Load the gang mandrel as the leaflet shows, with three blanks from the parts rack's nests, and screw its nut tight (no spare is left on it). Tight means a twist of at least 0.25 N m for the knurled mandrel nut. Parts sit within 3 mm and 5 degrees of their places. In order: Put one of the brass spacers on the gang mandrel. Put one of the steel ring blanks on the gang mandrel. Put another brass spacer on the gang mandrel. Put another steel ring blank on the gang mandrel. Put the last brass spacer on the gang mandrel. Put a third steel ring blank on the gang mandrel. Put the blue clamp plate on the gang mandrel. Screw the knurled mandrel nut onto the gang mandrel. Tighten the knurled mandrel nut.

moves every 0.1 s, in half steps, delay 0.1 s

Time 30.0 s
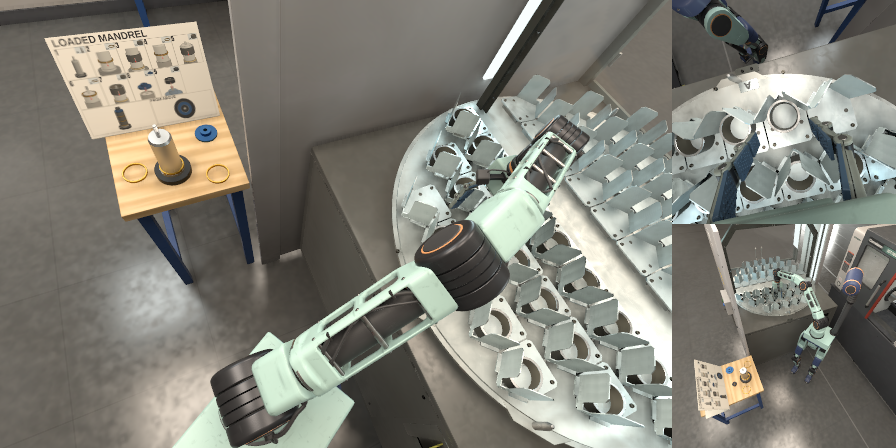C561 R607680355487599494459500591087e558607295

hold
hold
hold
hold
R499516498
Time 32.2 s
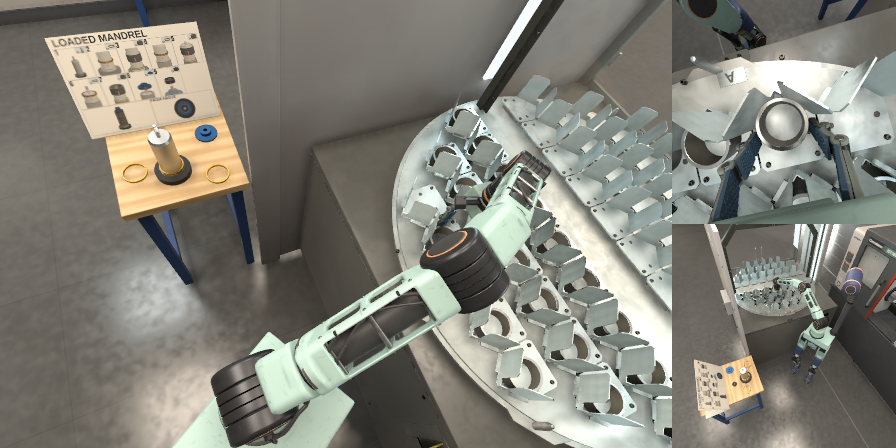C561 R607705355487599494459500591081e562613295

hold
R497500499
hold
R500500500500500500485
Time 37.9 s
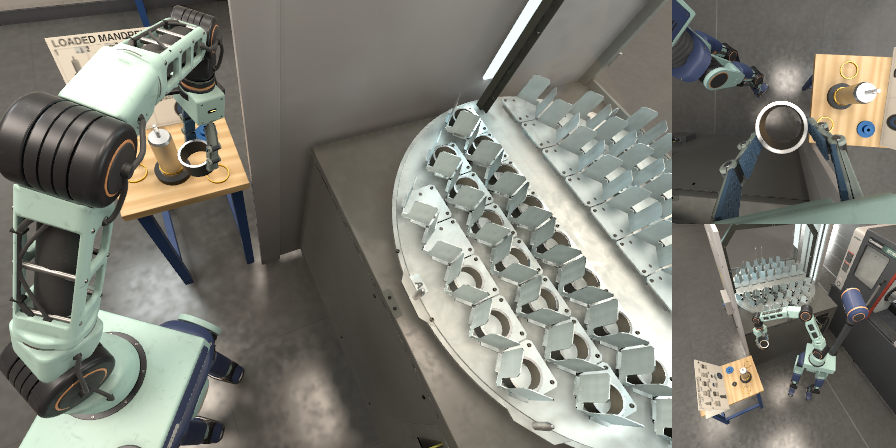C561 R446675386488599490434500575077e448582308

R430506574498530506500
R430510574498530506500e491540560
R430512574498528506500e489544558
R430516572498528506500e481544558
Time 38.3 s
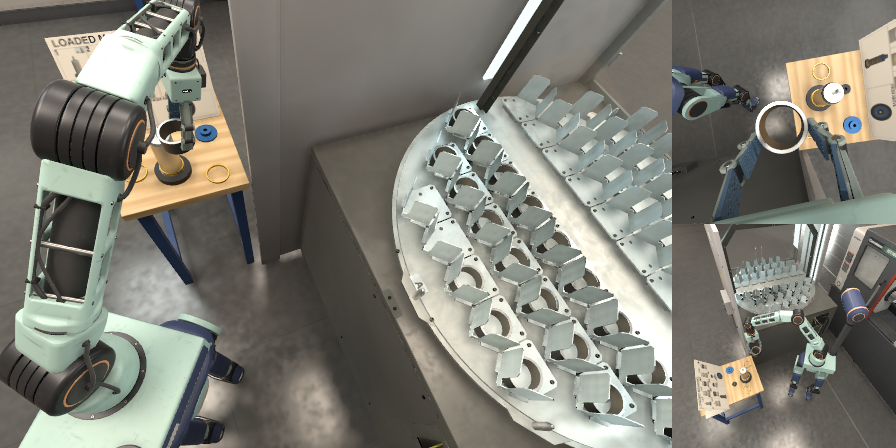C561 R431677402482598491452499588077e446590321

R430522572498528504500e475546559
R434530570500524504500
R438538567500522504500
R445546559500518504500
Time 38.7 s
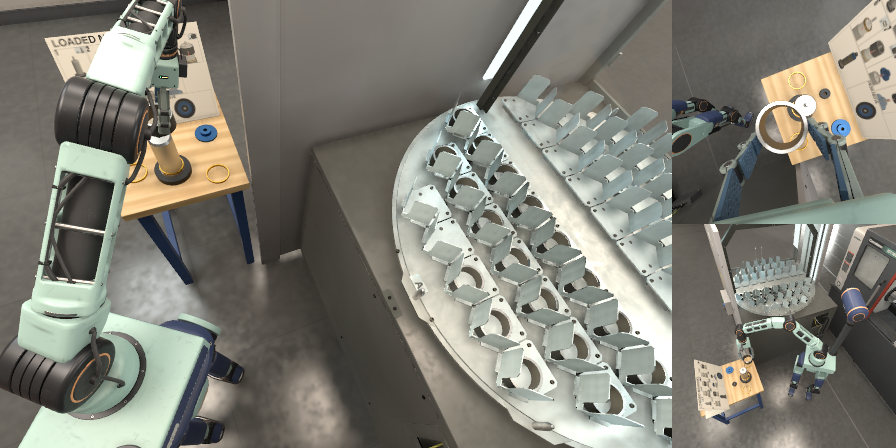C561 R416683417477597493470500595077e441601334

R453550549500514504500
R471542533
R484526516
R494512508
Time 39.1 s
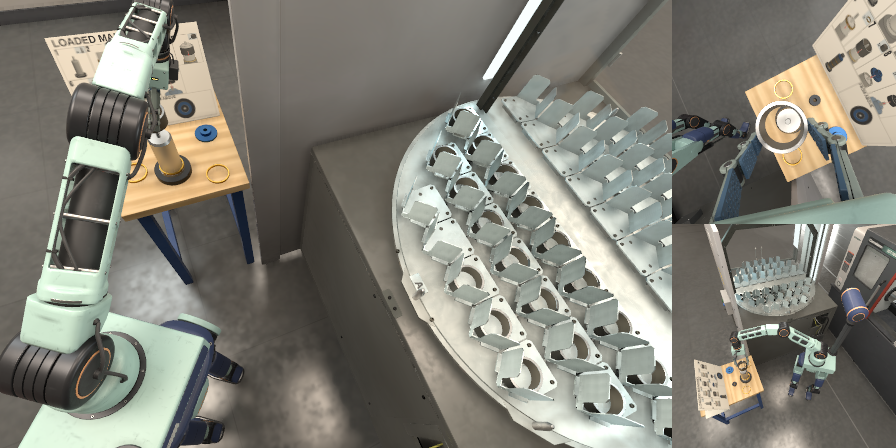C561 R407693427475597495478500598077e435612344

R498504502
hold
R500496498500502500500
hold
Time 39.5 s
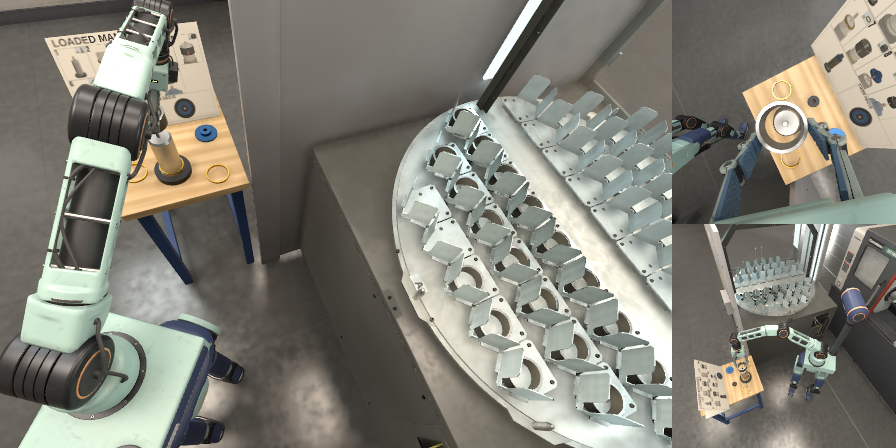C561 R407694428475597495478499598077e434613345

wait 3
R502498500
hold
R502496500
hold
hold
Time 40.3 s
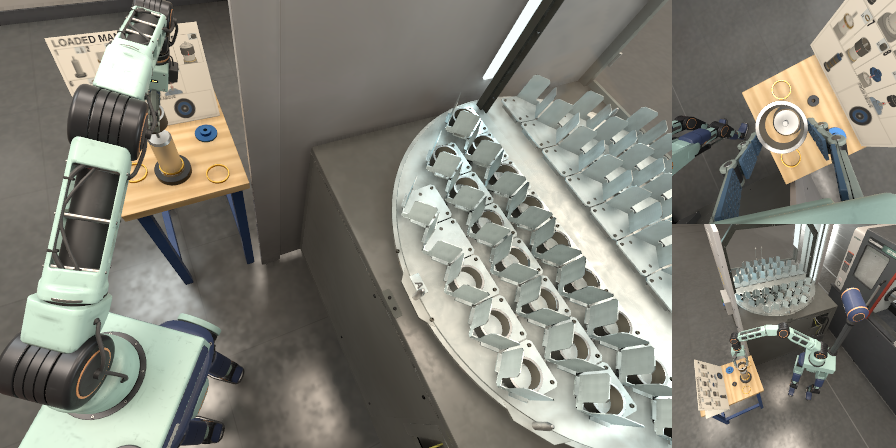C561 R407694428475597495479499598077e434613345

hold
R500514500502500502500
R500532504
R502548504
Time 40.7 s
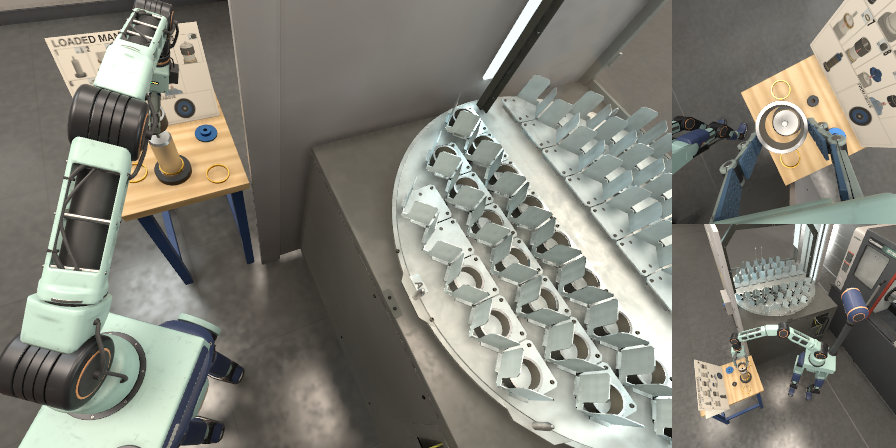C561 R407696428475597496479498598077e435613345

R500554502
R500548498
R500532498
R500524498e508512504
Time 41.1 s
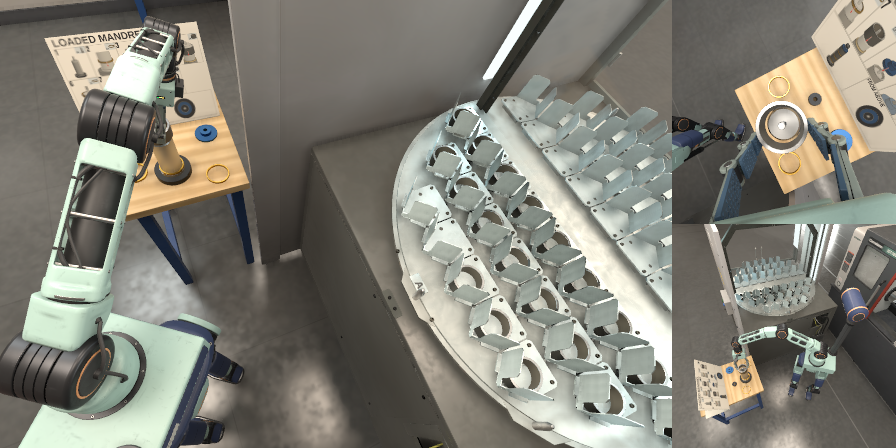C561 R407707428474597496479498598077e435617347

R500524498
R502538500
R502552500
R502564498
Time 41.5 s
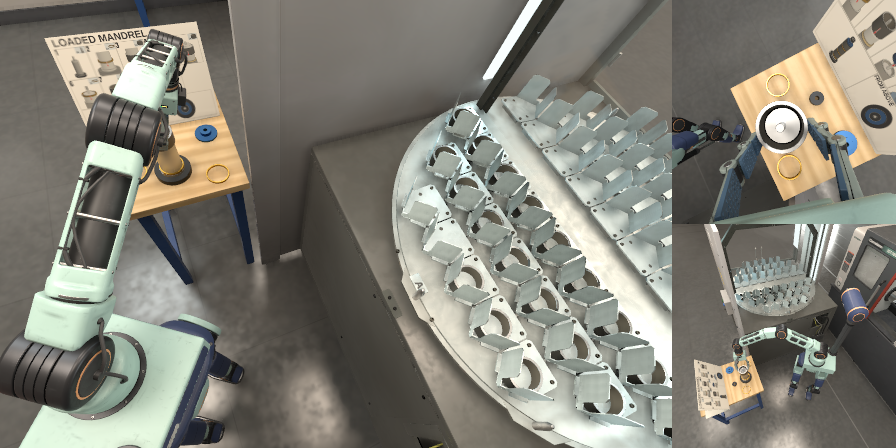C561 R407715428474596496479498598077e436620348

R502570498
R502572498
R502570498
R502558498
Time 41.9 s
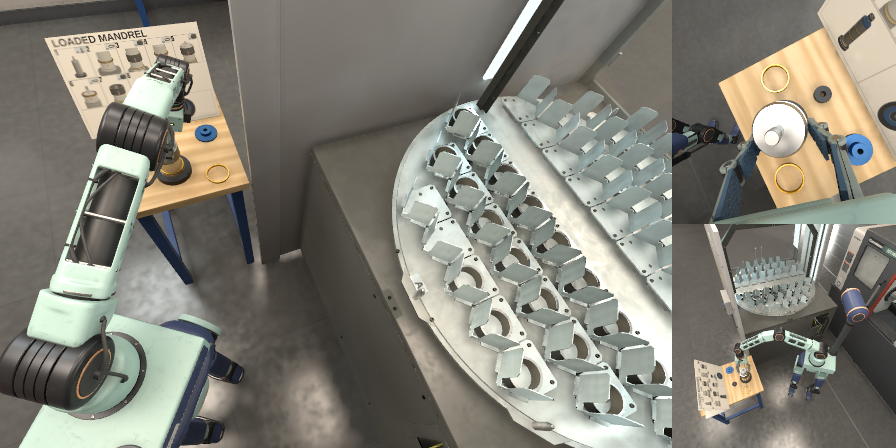C561 R407731428474597496479498598077e436628351

R502544498
R502530498e506520506
R502520498e506516504
R502510498
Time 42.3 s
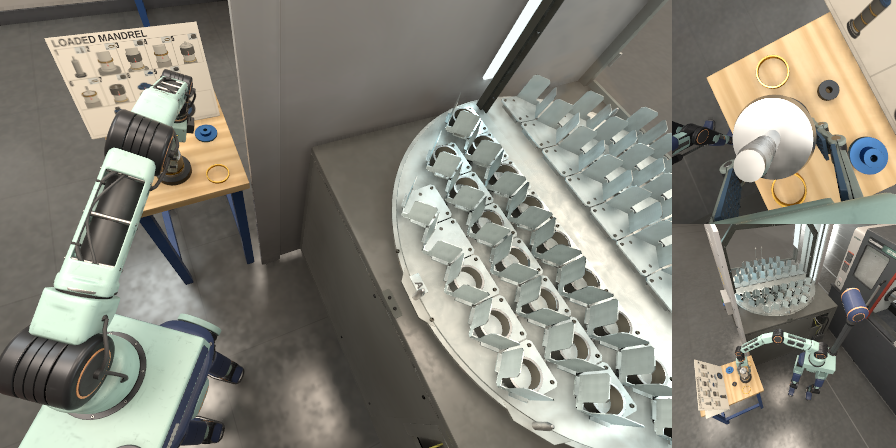C561 R407740428474597496479498598077e436634353

hold
R502498498
hold
R502500498500500500510
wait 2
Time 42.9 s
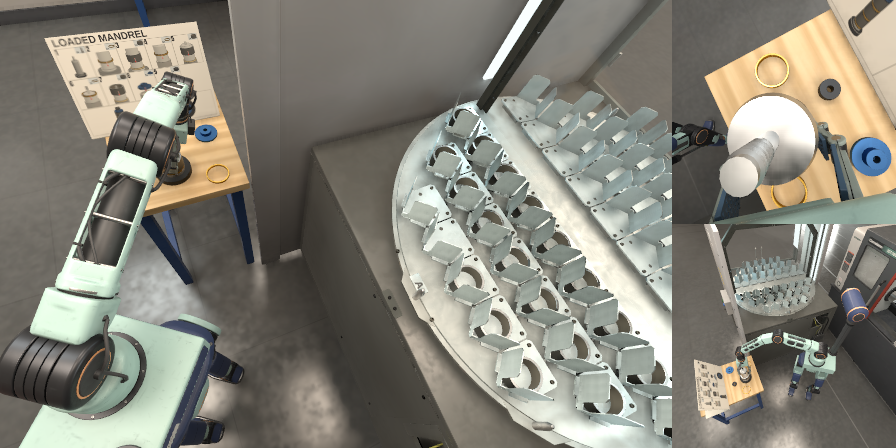C561 R407741428474597496479498598077e436635353

hold
hold
hold
R500480500
R500458500
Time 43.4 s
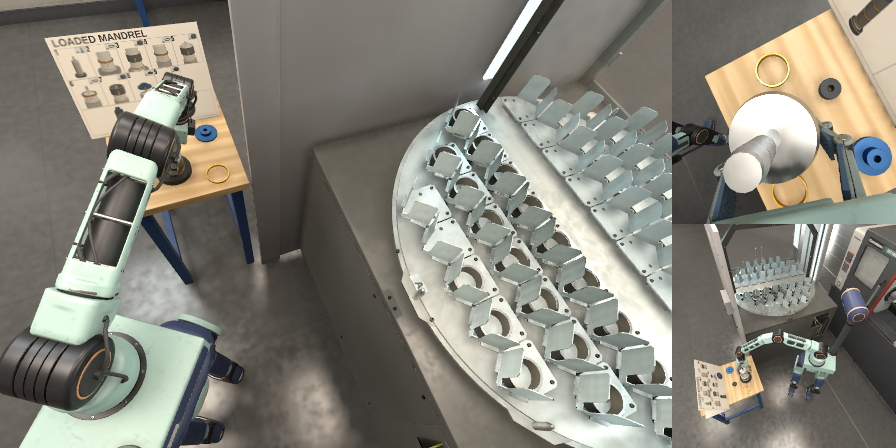C561 R407741428474597496479498598087e437635353

R500430500
R498412500
R498396502
R500394502
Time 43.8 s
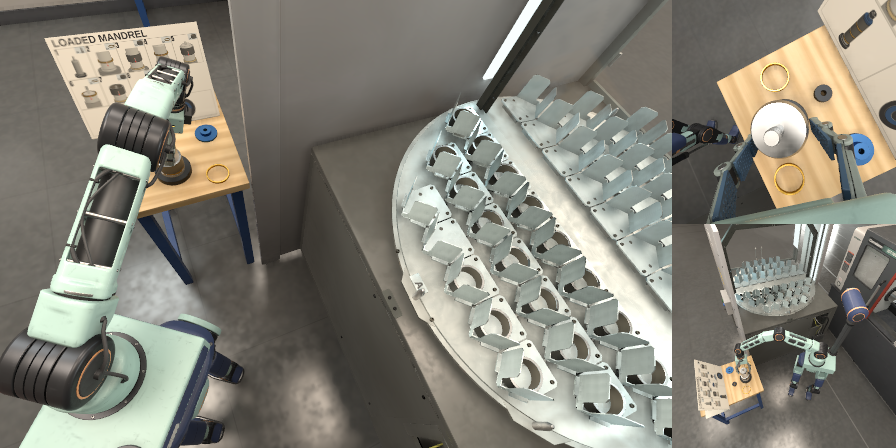C561 R407727428474597497479498598087e436626350

R504390502500500498500e500454480
R514396500500502496503
R544416499498508490500
R572442498498514484500
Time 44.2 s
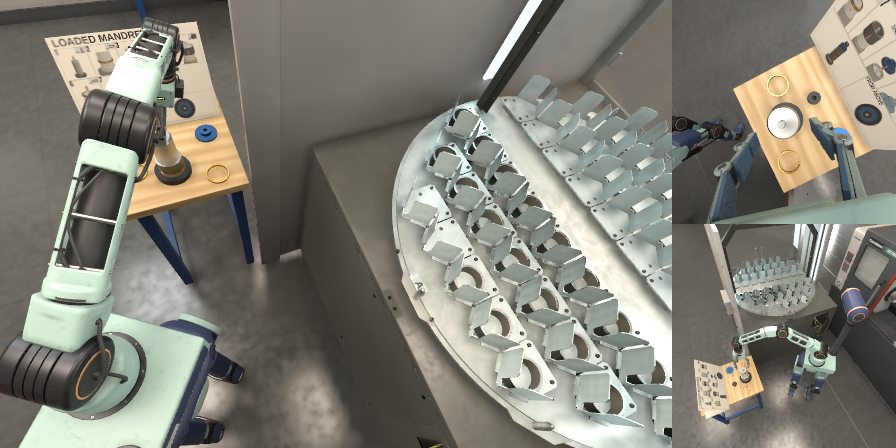C561 R408704428476597498480498598089e436616346

R592488496499518478500
R598528496499518476500
R584562496500516480500
R568584496500514484500e512520510
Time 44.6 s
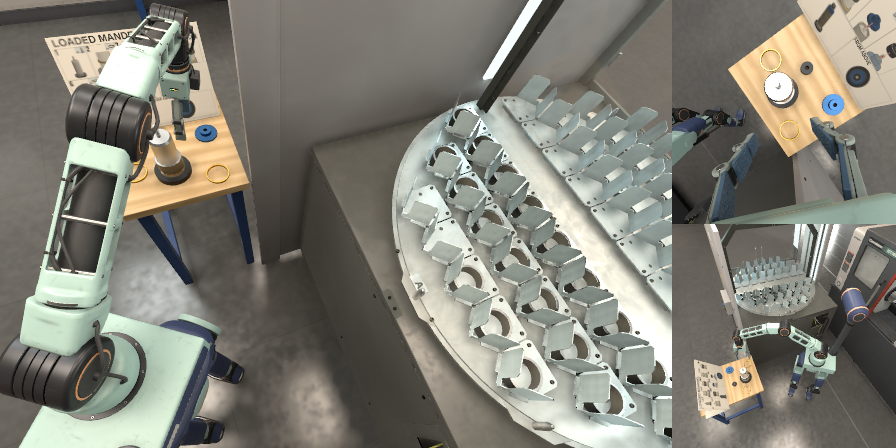C561 R426700428490599499492500600090e437611343

R548598497500510488500e512532514
R530604497500506492500e506540520
R516608498502502494500e503544522
R506606500502502496500e503548522
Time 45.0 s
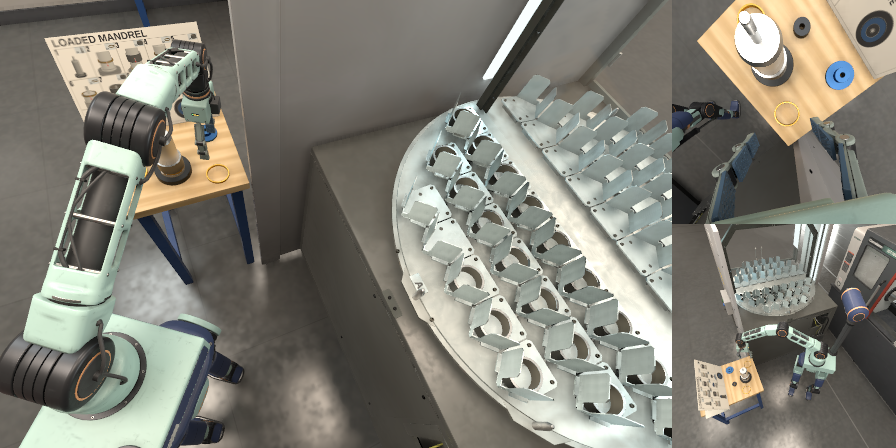C561 R438720427498600499500501600090e439618346

R502604498
R500594500
R500572500
R500544500
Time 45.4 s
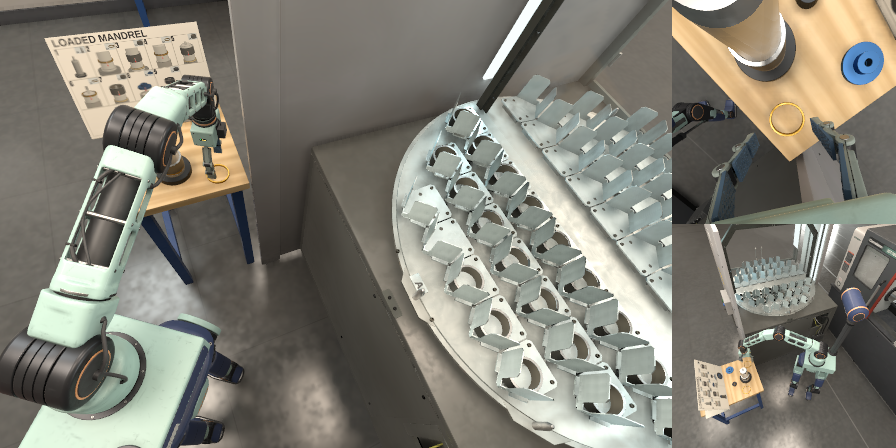C561 R439742427500600499501501600090e439630351

R500520500
R500508500
hold
hold
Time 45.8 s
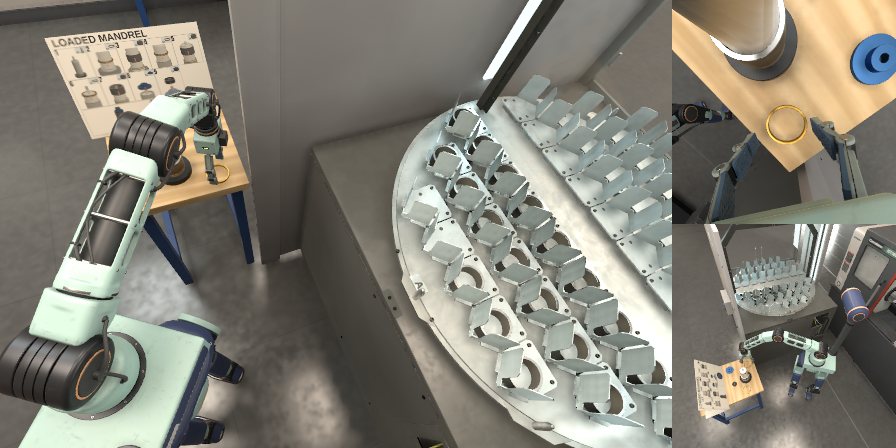C561 R439748427500600500501500600090e439633353

hold
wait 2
R498512504
R496524508
R496528506
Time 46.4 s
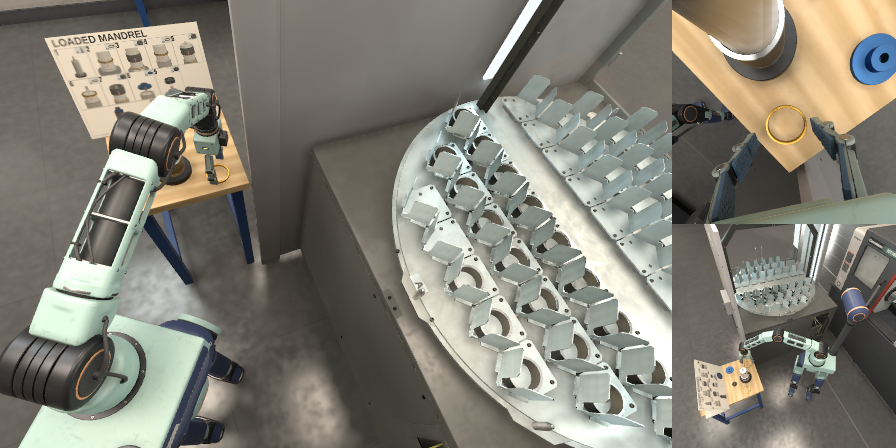C561 R439749428500600500501500600090e439634353

R498522504
R500512502
hold
hold
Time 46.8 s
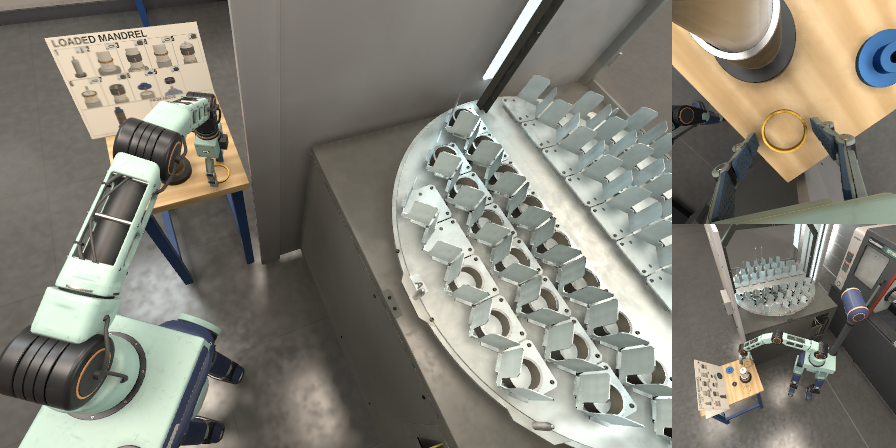C561 R438754429500600500501500600090e438639354

hold
R500500500500500500475
hold
hold
hold
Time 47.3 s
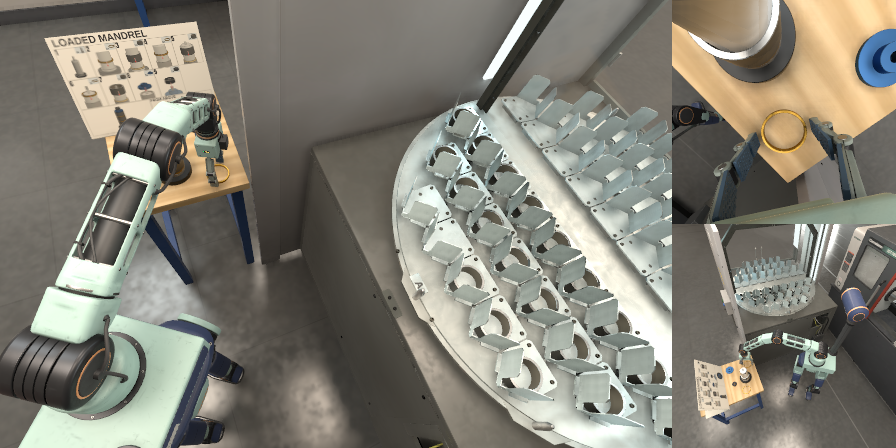C561 R438754429500600500501500600082e438639354

hold
hold
R500492500
R500478500
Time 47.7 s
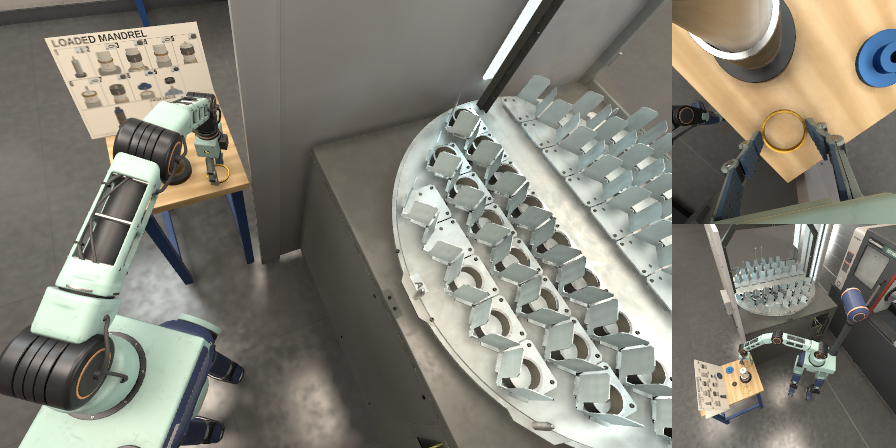C561 R438754429500600500501500600074e438639354

R502454500
R502430500
R500412500
R498404500500498500500e508446480
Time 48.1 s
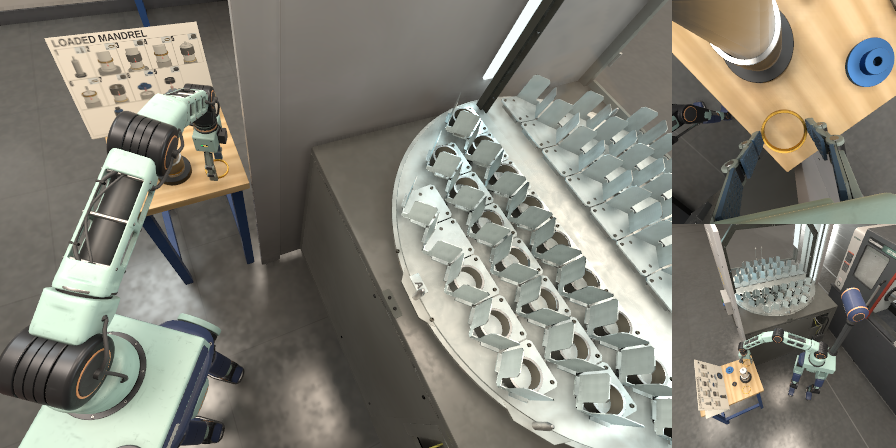C561 R438745429500600500501500600074e438632352

R498400500e507448478
R498398502
R490400502
R480402500
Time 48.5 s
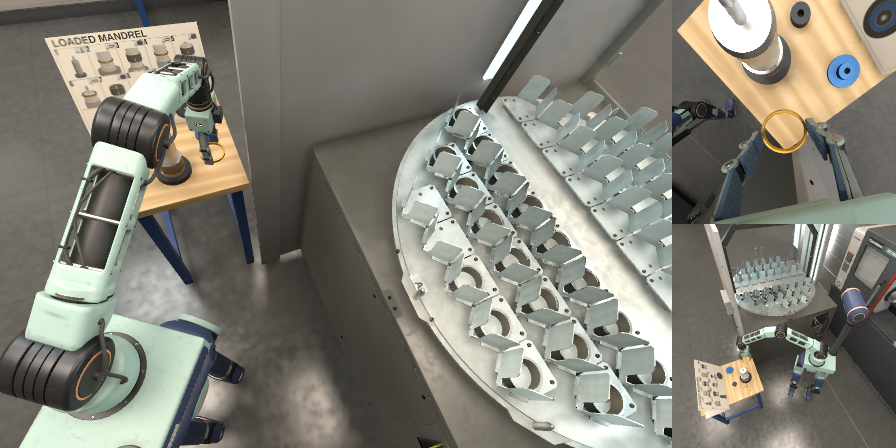C561 R438724429500600501500499600074e438620347

R462410499
R444420499
R426438498498498500500
R412456498
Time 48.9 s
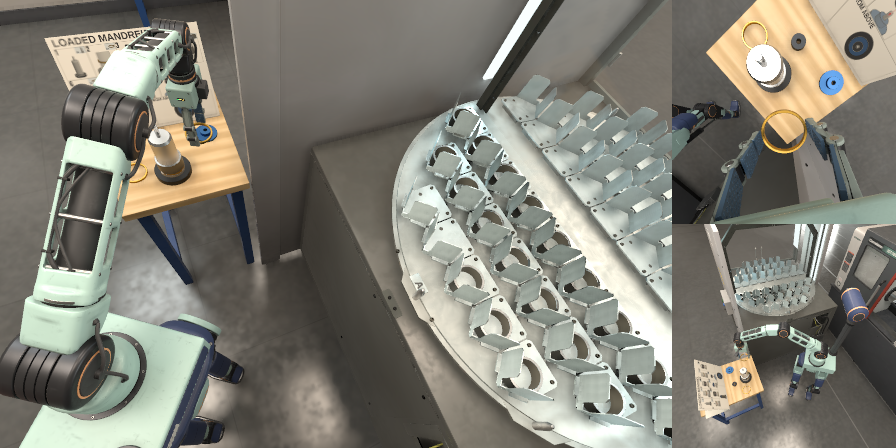C561 R430704428500600501500499600074e433611344

R408474498
R412488498e466498501
R428496498
R452500499
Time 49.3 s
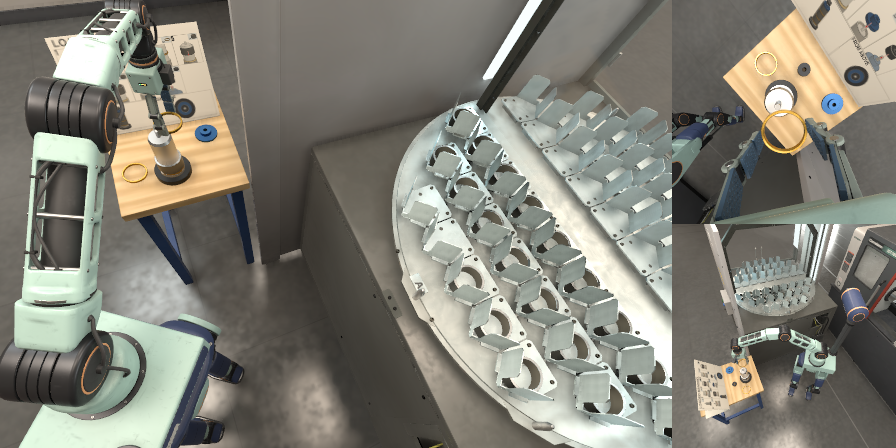C561 R411697428501600500499500600074e424609343

R472500499
R488500498
R496500500
hold
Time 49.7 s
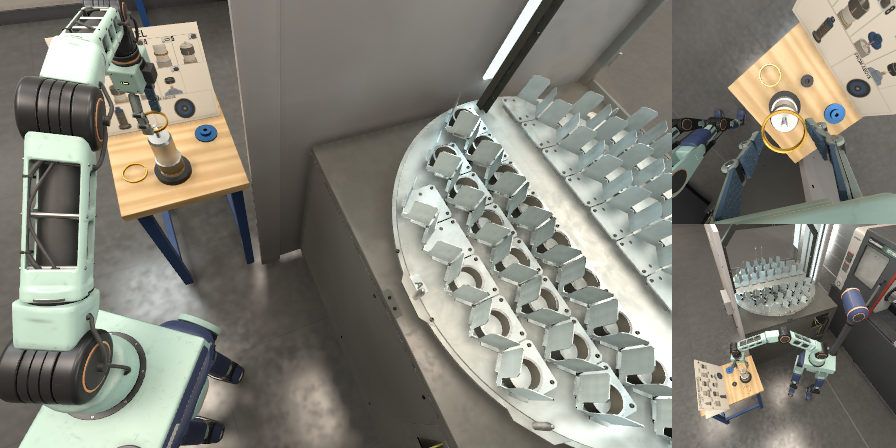C561 R403697427500600500499500600074e421609344

hold
hold
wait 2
R500516500
R498534500
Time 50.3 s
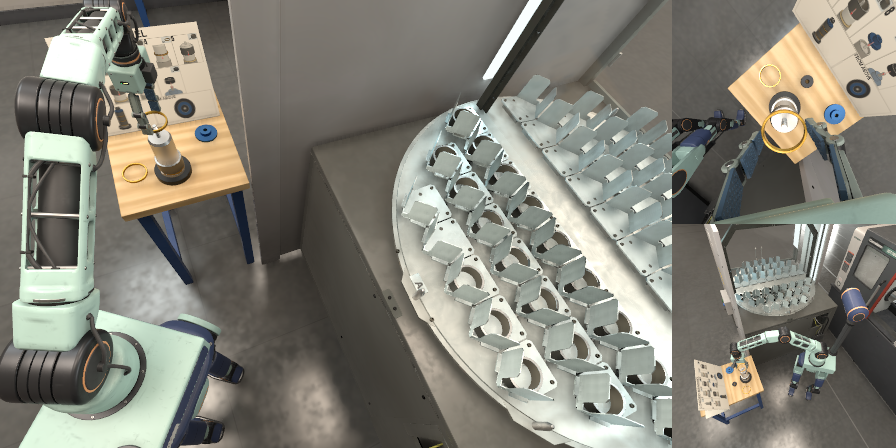C561 R403698428500600500499500600074e421610344

R498552500
R500558500
R500550500
R500538500
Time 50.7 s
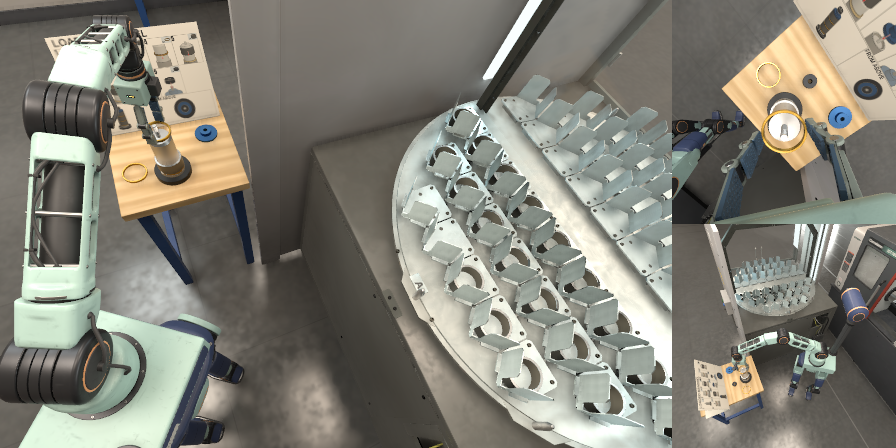C561 R403709428500600500499500600074e421613346

R500528500
R500526500
R500534500
R500546500
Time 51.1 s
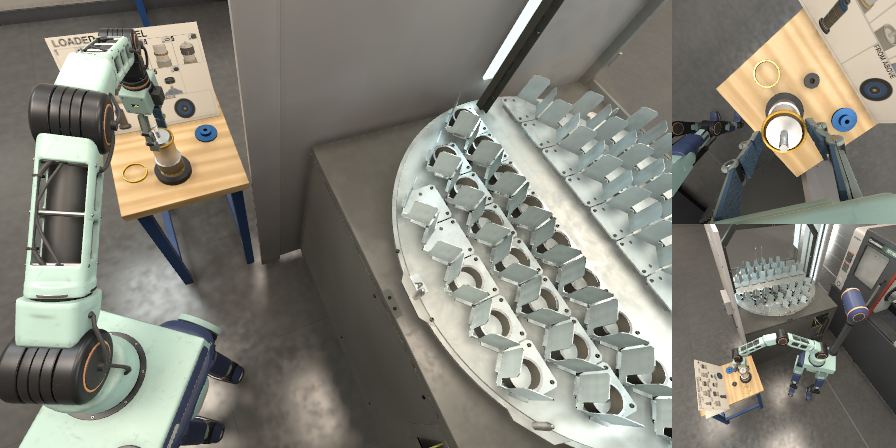C561 R403715428500600500499500600074e420616347

R500560500e506528514
R500566498
R502558498
R502544498
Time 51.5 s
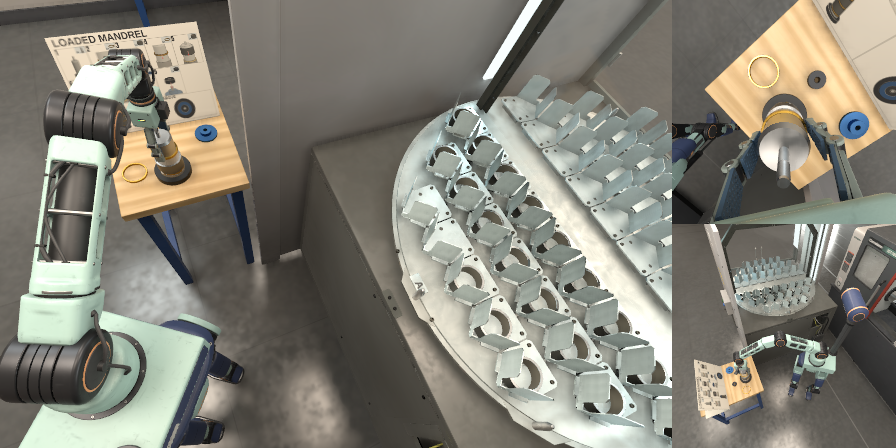C561 R403728428500600500499500600074e421621350

R500530498
R500524498
R502512498
hold
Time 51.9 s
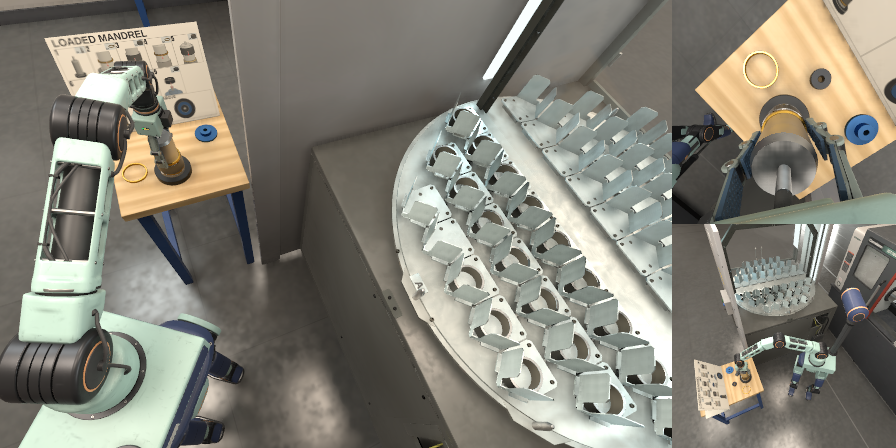C561 R403735428500600500499500600074e421625352

hold
R502502498500500500516
hold
hold
hold
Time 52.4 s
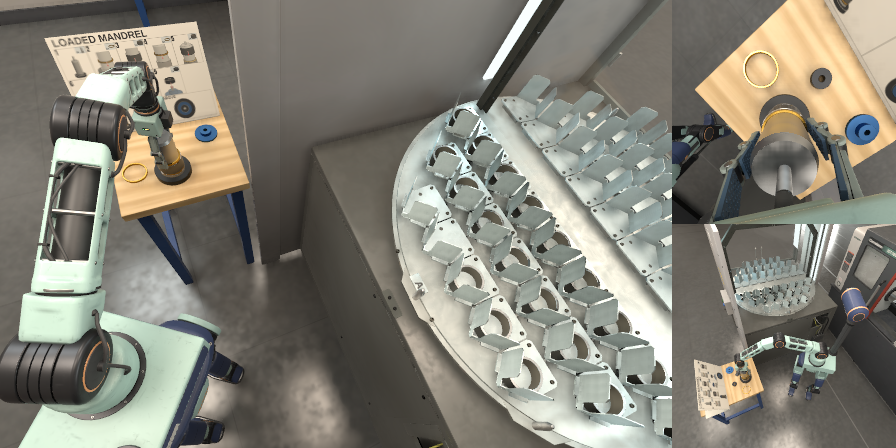C561 R403735428500600500499500600081e421625352

hold
hold
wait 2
R498482502
R498460502
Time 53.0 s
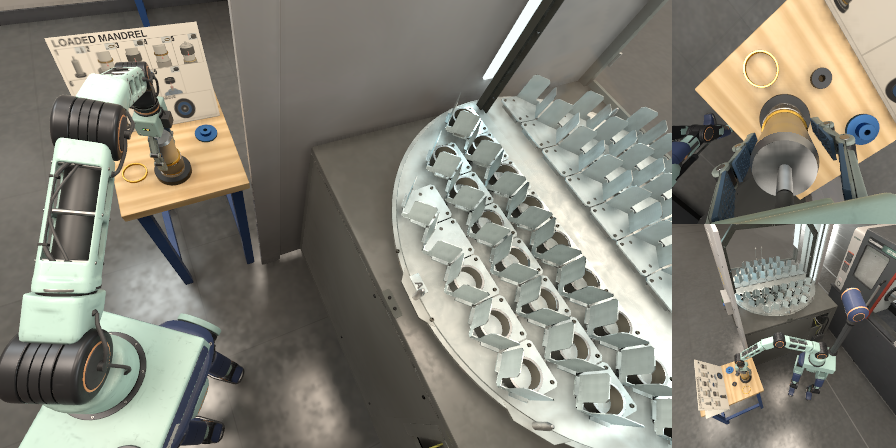C561 R403735428500600500499500600090e421625352

R500432500
R500412500
R500398500
R500394500e505460478
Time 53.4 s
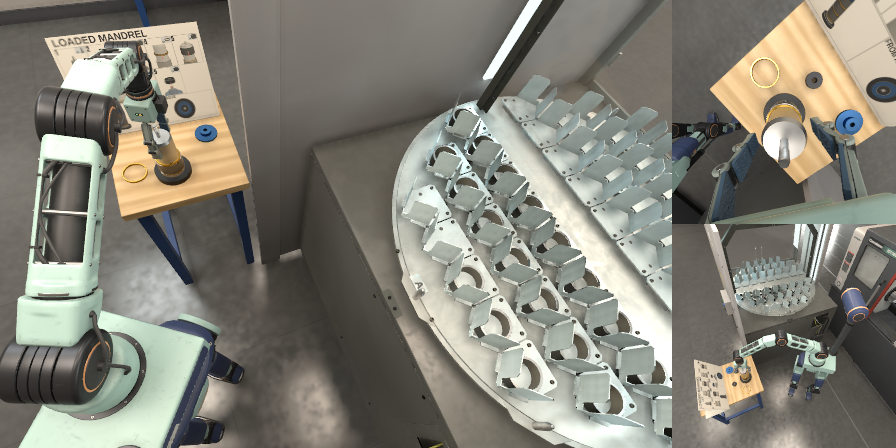C561 R403719428500600501499499600090e421618348

R506394492498498500500e511458476
R516396482498494500497
R527404467498488502500
R537416453498484504500
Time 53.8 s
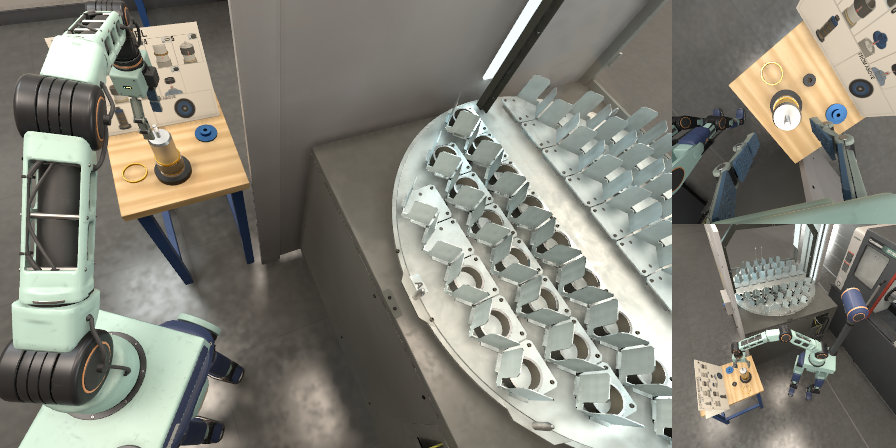C561 R405696425500600501496499600087e422607342

R551428439498482504500
R556440429496478504500
R560452425496476504500
R562462423496476504500e538450433
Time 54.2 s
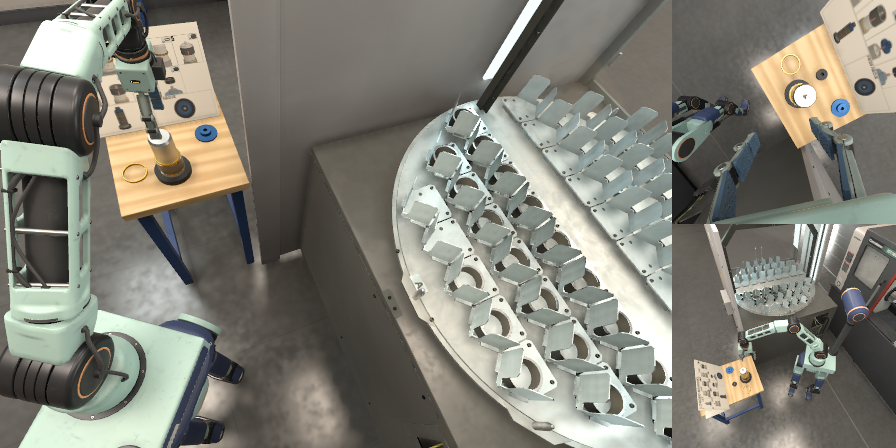C561 R416681411497600499481500598087e429593329

R564470420496474504500e536456431
R568478418496474504500
R564488420496474504500
R558494427496476502500
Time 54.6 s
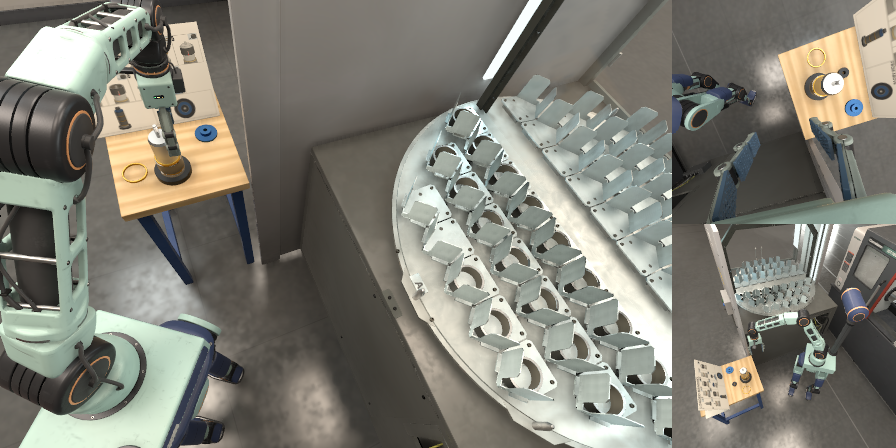C561 R430675394495600497463501593087e436582314

R545498443498482502500
R531500463498488502500
R516500482
hold
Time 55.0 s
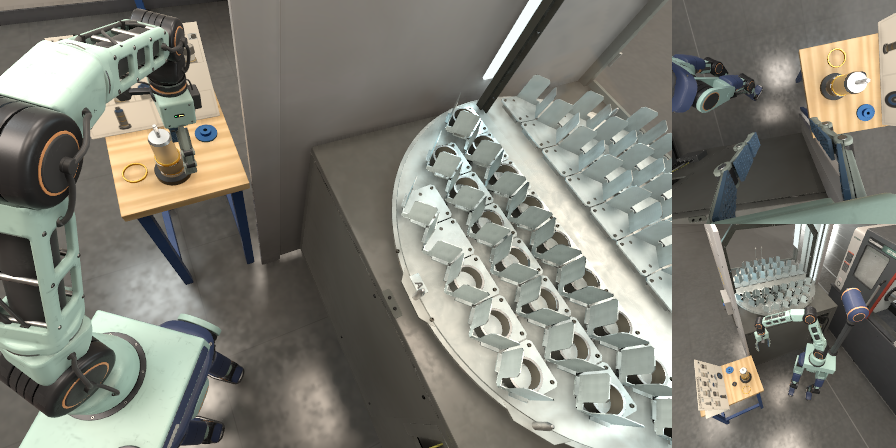C561 R439675383493600496451501587087e438577304

hold
hold
hold
hold
R500502502
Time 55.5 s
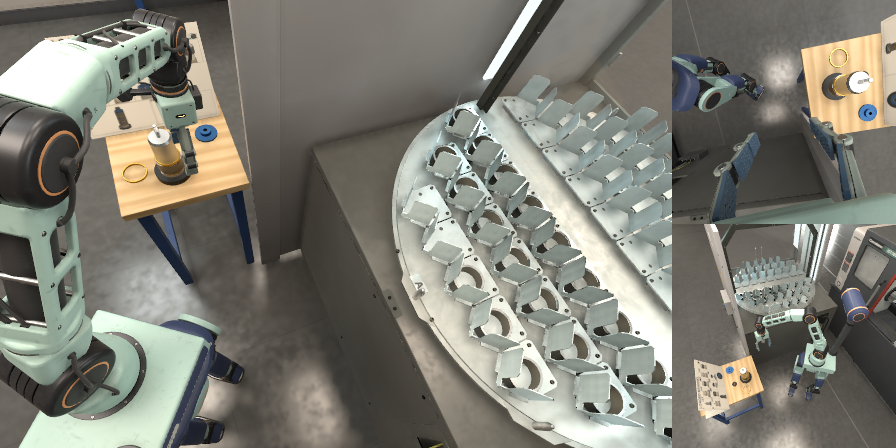C561 R439675383494600495452501587087e438577304

hold
hold
hold
B499500499
B494500496
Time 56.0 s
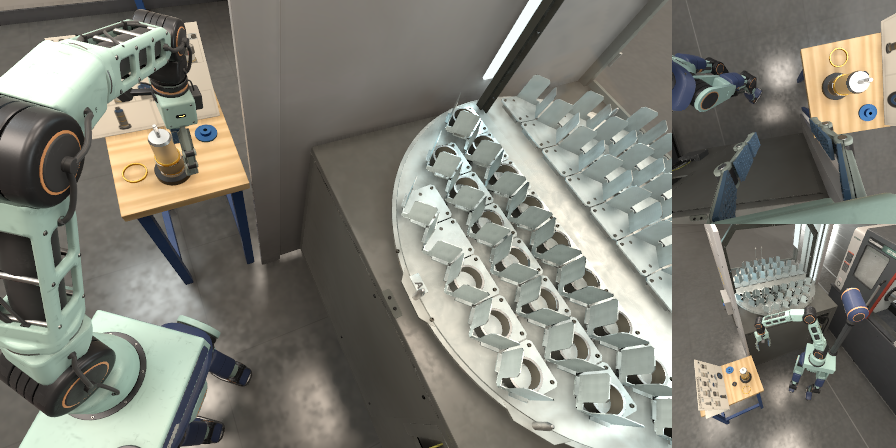C561 R439675383494600495452501587087e438577304

B485499490
B474499482
B464498475
B455498468
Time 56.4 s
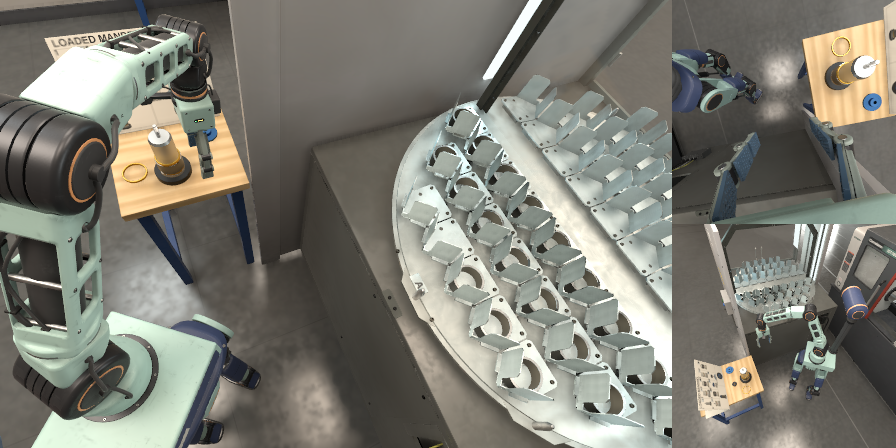C561 R451675381494600495455502589087e445577303

B447498463
B441499458
B437499456
B434499453
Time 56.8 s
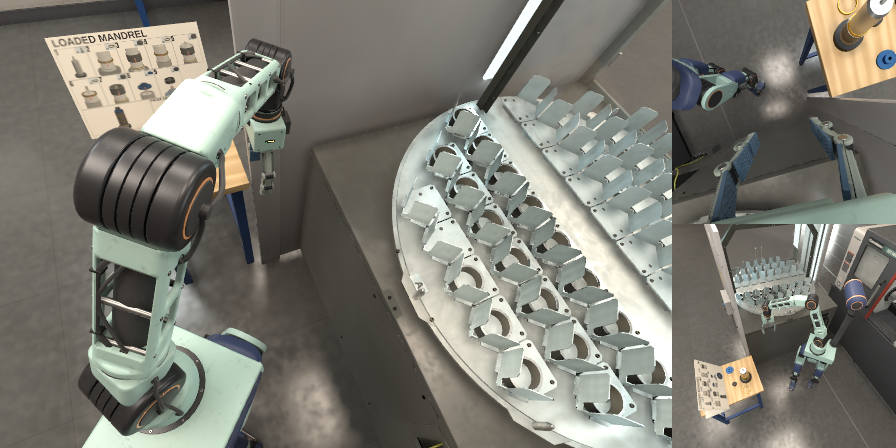C561 R488675372493600496466502594087e471577296

B432499452
B434499454
B436499455
B442499458
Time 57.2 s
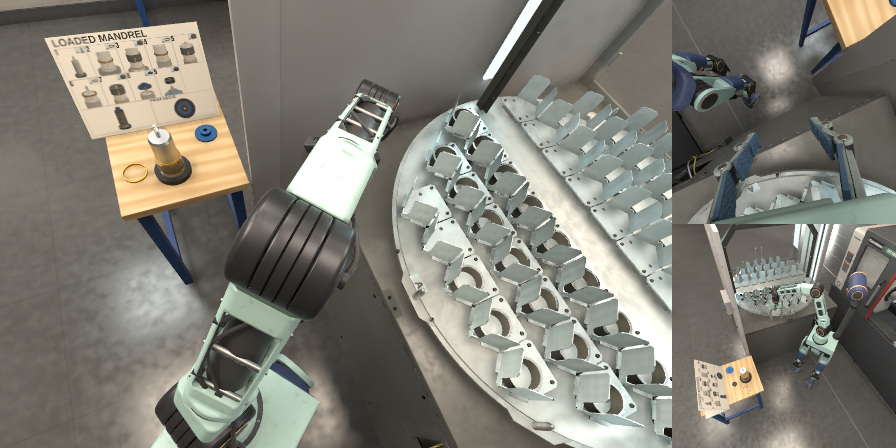C561 R531675356492600497479501598087e503577282

B447498462
B454498467
B462499473
B472499480
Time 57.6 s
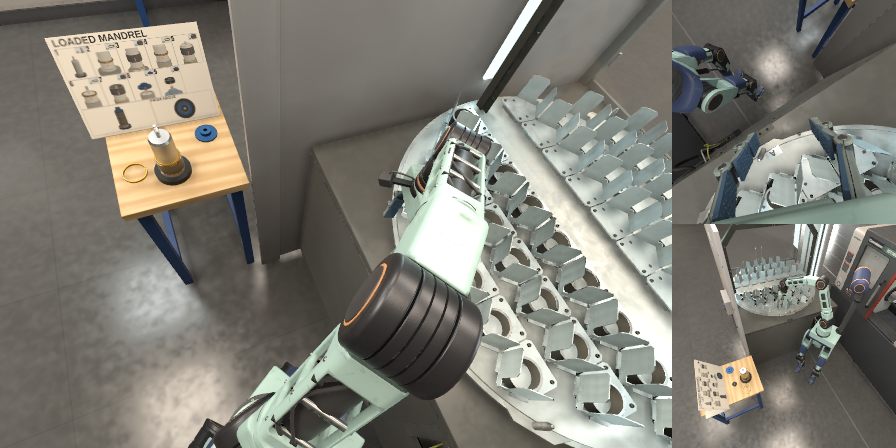C561 R562675339492600498490501600087e528577269

B483499488
hold
hold
hold
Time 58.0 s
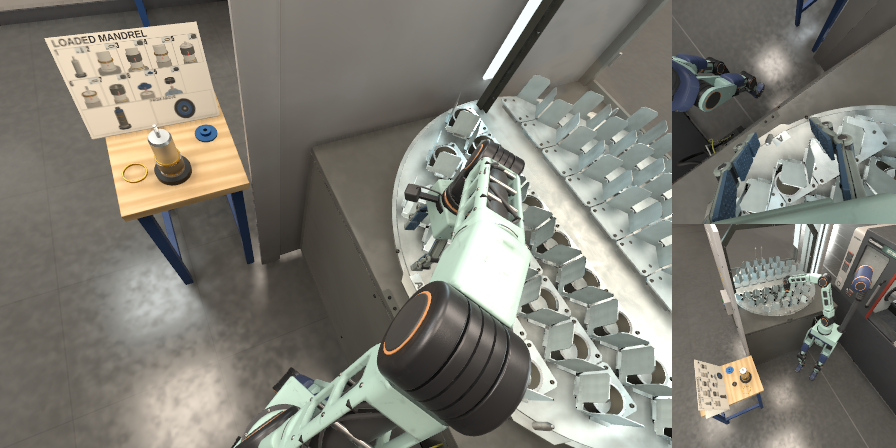C561 R570675334492600498493501600087e536577263

hold
hold
hold
hold
R517502498500496500500
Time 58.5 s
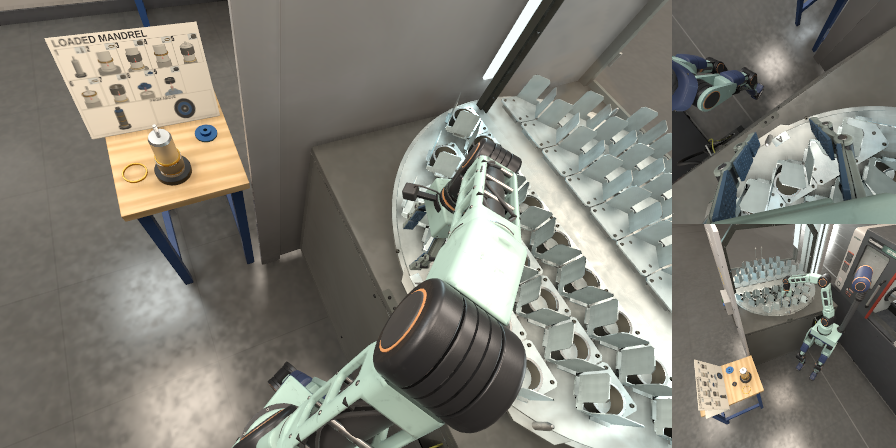C561 R570675334492600498493501600087e535577263

R537504497501492502500
R565508497501488502500
R583510497499482503500
R596512495500478504500
